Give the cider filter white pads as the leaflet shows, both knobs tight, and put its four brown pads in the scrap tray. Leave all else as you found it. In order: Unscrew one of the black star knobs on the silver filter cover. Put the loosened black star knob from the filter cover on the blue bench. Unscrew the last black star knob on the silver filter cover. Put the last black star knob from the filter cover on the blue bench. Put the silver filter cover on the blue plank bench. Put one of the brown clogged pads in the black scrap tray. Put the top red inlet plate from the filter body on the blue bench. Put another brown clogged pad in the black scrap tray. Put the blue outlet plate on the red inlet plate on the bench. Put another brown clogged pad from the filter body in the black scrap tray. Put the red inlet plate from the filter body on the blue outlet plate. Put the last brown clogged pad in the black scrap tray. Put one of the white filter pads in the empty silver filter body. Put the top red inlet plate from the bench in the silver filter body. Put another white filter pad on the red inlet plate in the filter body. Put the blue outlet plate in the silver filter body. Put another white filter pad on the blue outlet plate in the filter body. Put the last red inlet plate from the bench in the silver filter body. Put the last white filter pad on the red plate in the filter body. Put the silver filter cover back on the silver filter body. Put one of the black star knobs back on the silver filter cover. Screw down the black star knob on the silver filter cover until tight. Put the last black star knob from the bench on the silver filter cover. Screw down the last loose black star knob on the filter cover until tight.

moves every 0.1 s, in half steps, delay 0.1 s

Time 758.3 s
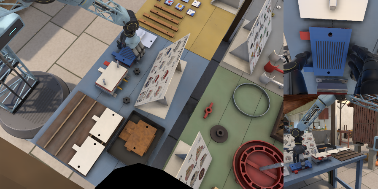C566 R487801459499600500586501449125t500424676i530572678m500572678r470572678e408653431

Rt500510500i500489500m500489500r500489500
Rt500508500i500489500m500489500r500489500
Rt500497500i500501500m500501500r500501500
Rt500504501i500500501m500499500r500500501
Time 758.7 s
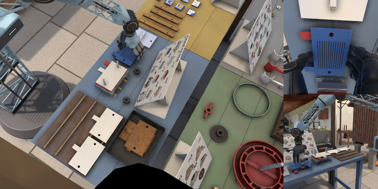C566 R488801459499600500586501449107t500432676i530562678m500562678r470562678e408653431

Rt500514502i500496501m500495501r500496501
Rt500525500i500487500m500486500r500486500
hold
Rt500522499i500486499m500485500r500486499
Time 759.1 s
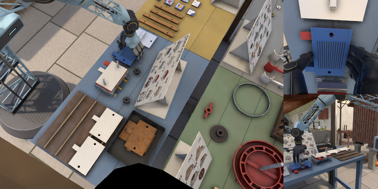C566 R488801459499600500586501449104t500434677i530562679m500562678r470561678e408653431

hold
R498492499
R498480499i500488500
R498460499
R498440499
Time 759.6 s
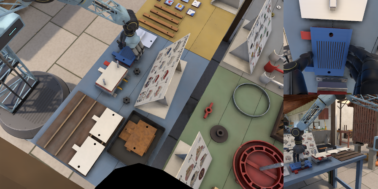C566 R487799459499600500586501449104t500433676i530561678m500561678r470561678e407652431

R500434500
R500442500
R500462500
hold
